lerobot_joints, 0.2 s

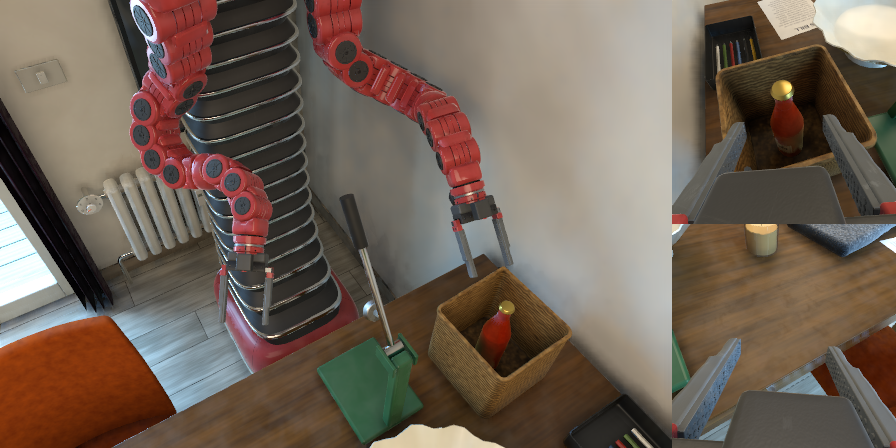R joints -16 -9 18 34 -21 -29 71, 487 -268 947, 67 -47 -57, -57 -82 0, 80. L joints -6 4 28 27 50 -21 13, 691 201 1044, 76 -12 -64, -17 -99 -1, 72. Torso joints 843. Camera 1106 -393 1927, -57 33 -75, 50 86 -1
{"right_j1.pos": -15.8, "right_j2.pos": -9.0, "right_j3.pos": 17.5, "right_j4.pos": 34.5, "right_j5.pos": -21.2, "right_j6.pos": -29.0, "right_j7.pos": 71.2, "right_grip.pos": 100, "left_j1.pos": -6.3, "left_j2.pos": 4.4, "left_j3.pos": 28.2, "left_j4.pos": 27.0, "left_j5.pos": 50.0, "left_j6.pos": -21.2, "left_j7.pos": 13.2, "left_grip.pos": 90, "t1.pos": 842.5}

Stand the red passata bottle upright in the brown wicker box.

{"right_j1.pos": -15.8, "right_j2.pos": -9.0, "right_j3.pos": 17.5, "right_j4.pos": 34.5, "right_j5.pos": -21.2, "right_j6.pos": -29.0, "right_j7.pos": 71.2, "right_grip.pos": 100, "left_j1.pos": -5.5, "left_j2.pos": 4.5, "left_j3.pos": 28.2, "left_j4.pos": 27.2, "left_j5.pos": 51.0, "left_j6.pos": -21.3, "left_j7.pos": 12.7, "left_grip.pos": 90, "t1.pos": 842.5}
